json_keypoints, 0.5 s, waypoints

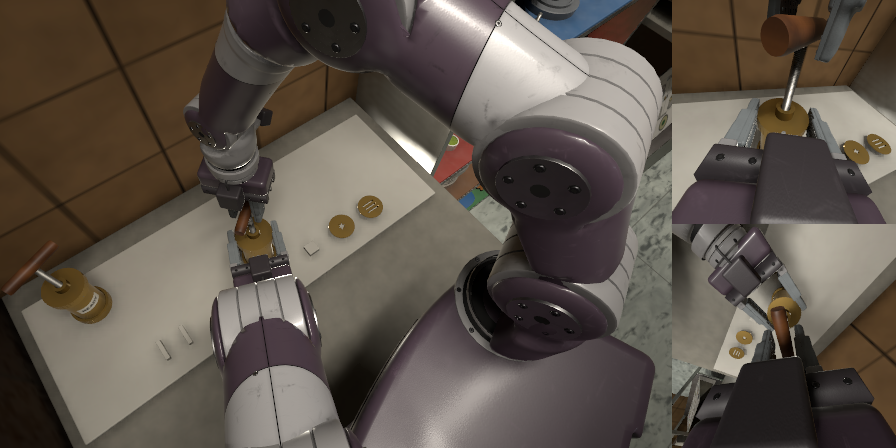R 450 -188 215, 0 0 -100, 94 35 0, 30. L 450 -188 121, 71 -68 -19, -69 -72 0, 67. Base. Camera 185 44 822, 19 -42 -89, -86 -50 5
{"right": {"points": [450.7, -188.4, 334.9, 426.8, -196.6, 214.9, 473.7, -179.1, 214.8]}, "left": {"points": [364.7, -106.5, 144.0, 419.8, -219.5, 121.4, 480.2, -156.2, 121.5]}, "base": [0.0, 0.0, 0.000]}

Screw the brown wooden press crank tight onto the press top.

{"right": {"points": [450.4, -187.5, 334.9, 431.1, -195.1, 214.9, 469.6, -180.7, 214.9]}, "left": {"points": [365.0, -106.9, 143.8, 423.8, -215.9, 120.8, 476.5, -160.8, 120.9]}, "base": [0.1, 0.0, 0.000]}
